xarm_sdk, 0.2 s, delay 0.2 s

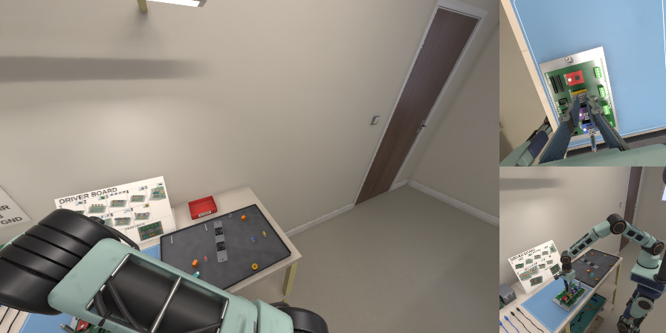R 430 440 62, 0 1 -100, 100 -1 0, 15. Base. Camera 0 95 742, 78 -38 -51, -44 -90 0
arm.set_servo_cartesian([429.9, 440.0, 62.3, 179.9, -0.5, 89.6])
arm.set_gripper_position(91)
base.move(0.0, 0.0, 0.0)

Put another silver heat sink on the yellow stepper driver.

arm.set_servo_cartesian([429.5, 439.1, 50.3, 180.0, -0.4, 89.7])
arm.set_gripper_position(0)
base.move(0.2, 0.2, 0.0)
